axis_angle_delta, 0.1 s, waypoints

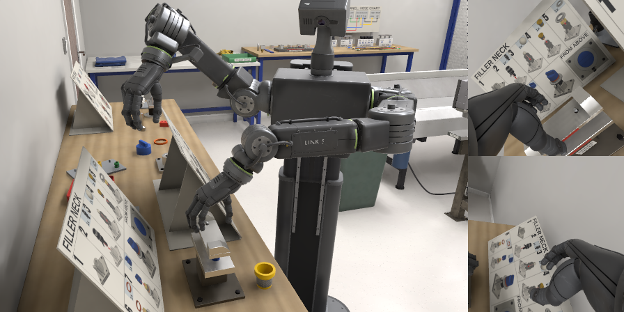R 501 -355 363, 0 0 -100, 92 -39 0, 40, tips 13 13 105, 20 65 105, 5 65 105, -9 34 56, -18 33 50. L 526 -213 157, 0 0 -100, -47 88 0, 63, tips 13 -1 105, 18 -77 106, 3 -75 105, -10 -76 102, -23 -66 92. Base. Camera 1243 -27 618, -91 -17 -39, -19 98 1

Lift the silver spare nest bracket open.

right position: 0.0 0.0 0.0; rotation: -0.70 0.04 0.71 0.4; gripper: 4.0; thumb: 0.0 0.0 0.0; index: 0.0 0.1 0.0; middle: 0.0 0.0 0.0; ring: 0.0 -0.1 0.0; little: 0.0 0.0 0.0
left position: -0.1 0.0 -2.5; rotation: 0.50 -0.31 -0.81 0.7; gripper: 5.6; thumb: 0.0 -0.2 0.0; index: 0.0 0.1 0.0; middle: 0.0 0.5 0.0; ring: 0.0 0.5 0.0; little: 0.0 0.6 0.0
base: 0.0 0.0 0.0
